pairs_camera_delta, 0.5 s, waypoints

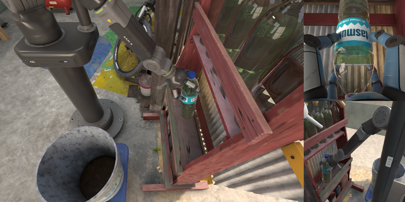R 181 -58 704, 68 41 60, 49 -87 5, 84, tips 0 -52 146, 51 -2 146, 2 48 146, -52 -1 146. Camera 784, 2 -59 -80

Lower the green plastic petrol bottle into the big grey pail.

position x=-82 y=-78 z=-120 rotation rx=+0.4 ry=+5.9 rz=-4.0 grip=-15 thumb thumb_x=+0 thumb_y=+33 thumb_z=-9 index index_x=-51 index_y=+4 index_z=-21 middle middle_x=-2 middle_y=-48 middle_z=-21 ring ring_x=+48 ring_y=+3 ring_z=-18
